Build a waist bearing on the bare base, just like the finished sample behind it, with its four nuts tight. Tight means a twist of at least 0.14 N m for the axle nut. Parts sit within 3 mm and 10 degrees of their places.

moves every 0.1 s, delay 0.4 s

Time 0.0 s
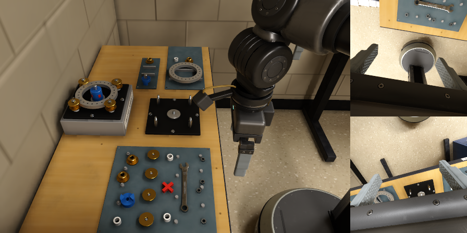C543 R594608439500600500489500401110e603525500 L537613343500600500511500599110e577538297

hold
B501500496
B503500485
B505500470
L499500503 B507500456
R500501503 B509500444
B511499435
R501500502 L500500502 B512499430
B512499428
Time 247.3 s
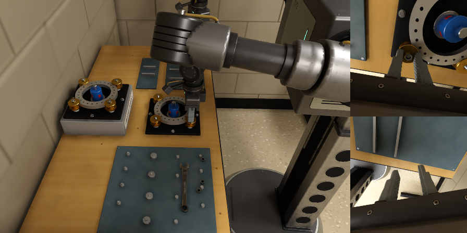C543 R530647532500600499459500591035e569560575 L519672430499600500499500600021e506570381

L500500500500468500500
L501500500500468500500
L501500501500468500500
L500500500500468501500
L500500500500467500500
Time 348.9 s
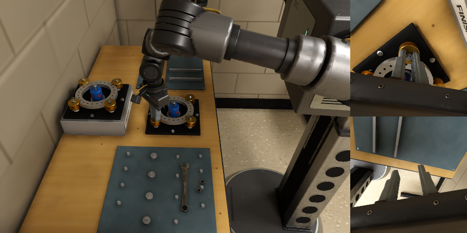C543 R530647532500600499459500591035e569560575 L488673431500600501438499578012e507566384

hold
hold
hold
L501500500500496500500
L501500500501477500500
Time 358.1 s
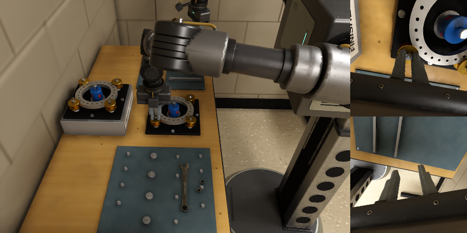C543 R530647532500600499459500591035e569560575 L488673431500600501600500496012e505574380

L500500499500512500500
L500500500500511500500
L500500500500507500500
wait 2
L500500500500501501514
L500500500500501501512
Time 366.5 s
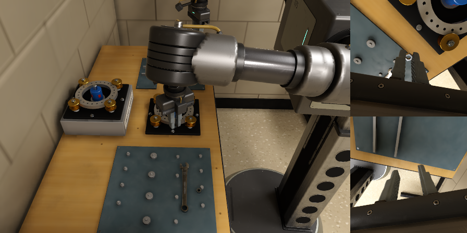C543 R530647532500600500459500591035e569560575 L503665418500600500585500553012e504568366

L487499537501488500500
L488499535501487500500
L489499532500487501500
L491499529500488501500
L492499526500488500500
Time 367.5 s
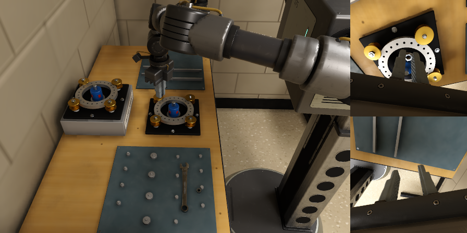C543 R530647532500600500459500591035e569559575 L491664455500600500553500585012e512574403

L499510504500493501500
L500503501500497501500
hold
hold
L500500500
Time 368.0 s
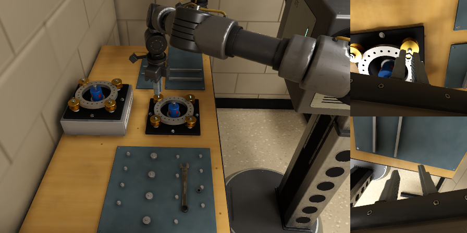C543 R530647532500600499459500591035e569559575 L489669463500600500533500594012e516581411

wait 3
L500500500
L500501500
hold
L499502500
L499502500
L500502500
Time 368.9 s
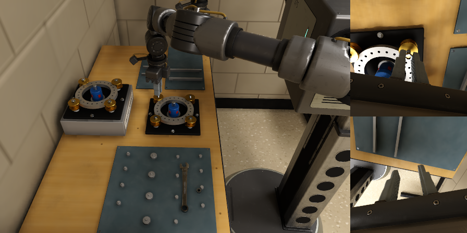C543 R530647532500600499459500591035e569559575 L489669463499600500532500595012e516581411

L500502499
L499503499
hold
L500502500
hold
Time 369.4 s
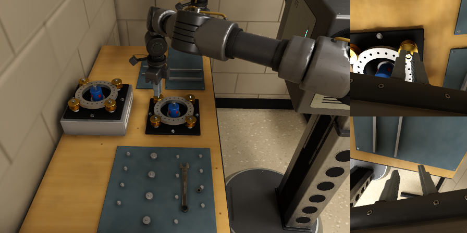C543 R530647532500600499459500591035e569559575 L489670463499600500532500595012e516582411

L500502500
hold
hold
hold
L500502500500511500500
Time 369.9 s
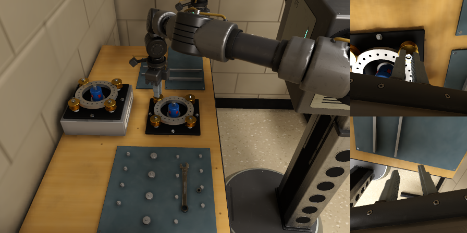C543 R530647532500600499459500591035e569559575 L489672463499600500532500595012e516582412

L500502500500530500500
L500502500500545500500
L501502500499551500500
L501502500499551500500
L501502500499552500500
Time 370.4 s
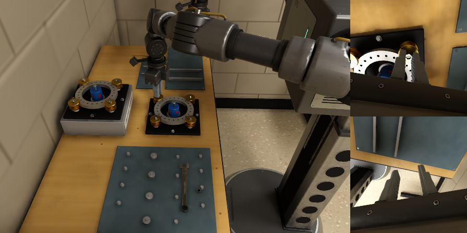C543 R530647532500600500459500591035e569559575 L489672463499600500549500587012e517581412

L501502500500552500500
L501502500500552500500
L500502500499552500500
L500502500499552500500
L500502499499552500500
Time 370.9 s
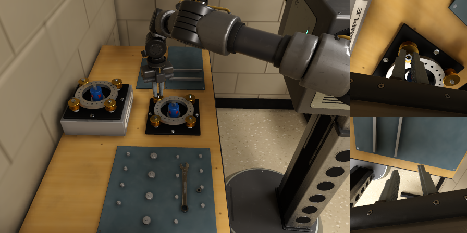C543 R530647532500600499459500591035e569559575 L489672463499600500599501515012e517576413

L500502499500551500500
L500502499500551500500
L500502499500552500500
L500502499500552501500
L500502499500551501500
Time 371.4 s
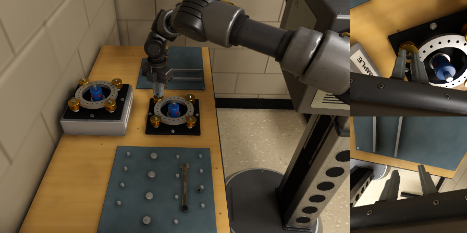C543 R530647532500600499459500591035e569559575 L489672463500600500572500431012e519571415

L499502499499552500500
L499502499499552500500
L499502499500552500500
L499502500500552500500
L499502500500552500500
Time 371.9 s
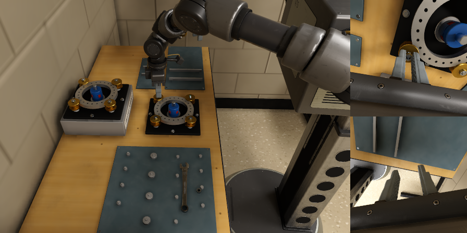C543 R530647532500600500459500591035e569559575 L489672463500600500489500401012e520568416

L499502500500551500500
L499502500500551500500
L499502500500551500500
L499502500500552500500
L499502500500551500500
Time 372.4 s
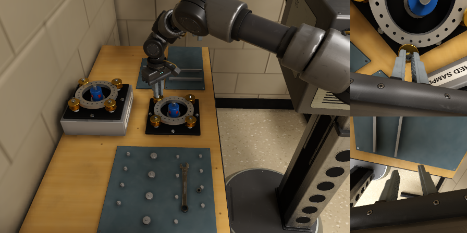C543 R530647532500600500459500591035e569559575 L489672462500600500414500448012e520568416

L499502501500552500500
L499502501500552501500
L499502501500549501500
L499502501500533500500
hold
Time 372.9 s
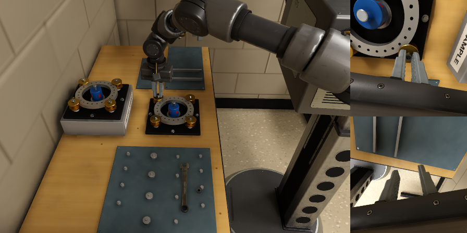C543 R530647532500600500459500591035e569559575 L489672462500600500407500536012e520569416

L500502500500503500500
hold
hold
L500500500
hold
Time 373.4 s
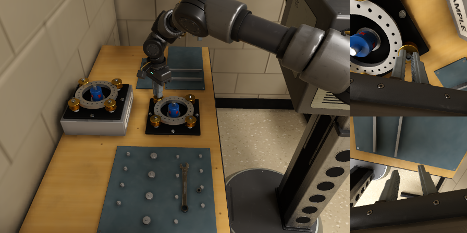C543 R530647532500600500459500591035e569559575 L489672462499600500434500575012e520569416

hold
hold
L500500500500500500515
L500500500500500500509
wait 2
L500500500500497500500
L500501501501491500500e496510495
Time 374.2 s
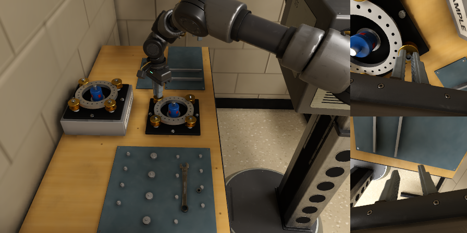C543 R530647532500600499459500591035e569559575 L489672462499600500434500575014e520569416

L501501501501480500500e493517492
L500501500500464500500e491526491
L500500500500452500500e494527493
L501502499500447500500
L501500499500446500500
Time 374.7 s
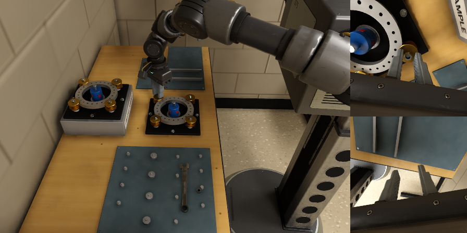C543 R530647532500600499459501591035e569560575 L489672463499600500424499565021e518572414

L500499499500446500500
L500500500500446500500
L500500500500446500500e501505501
L500501500500446500500e501501501
Re498497500 L500500500500445500500e500500500
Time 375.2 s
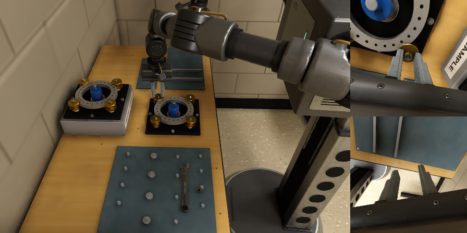C543 R530647532500600499459500591035e569560575 L489672463499600500402499479021e516582411

L501500500501445500500e500500500
Re499497500 L500499500500445500500
L500501499500446500500e500501500
L501501500500446500500e499498499
L499498500500445500500e499495499
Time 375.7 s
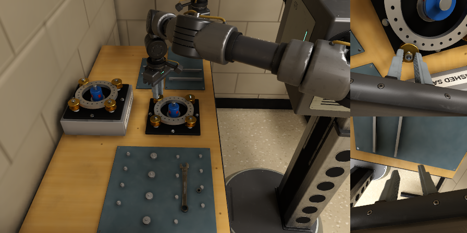C543 R530647532500600500459500591035e569559575 L489672463500600500463500407021e516584412

Re499500500 L501500500500445500500e500501500
L501499499500446500500e500500500
L500499499500446500500e500498500
Re499501500 L500502500500446500500e500501500
L500499500500445500500e500500500
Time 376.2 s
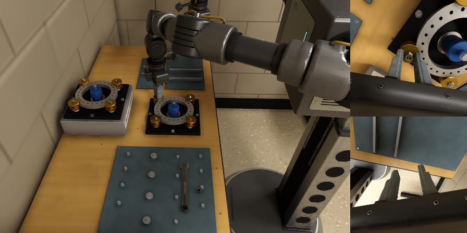C543 R530647532500600499459501591035e569560575 L489672463500600500557500418021e516584412

L500499500501445500500e500500500
L500501499500446500500e500501500
L499500500500445500500e500499500
Re500501500 L501501500500446500500e500502500
L500498500501446500500e500499499
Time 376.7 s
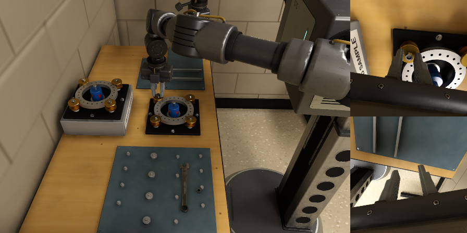C543 R530647532500600499459501591035e569560575 L489672463500600500600500501021e516584412

Re497495501 L500499499501446500500e500500500
L501502499500452500500
L501501500500471500500e500502500
hold
hold
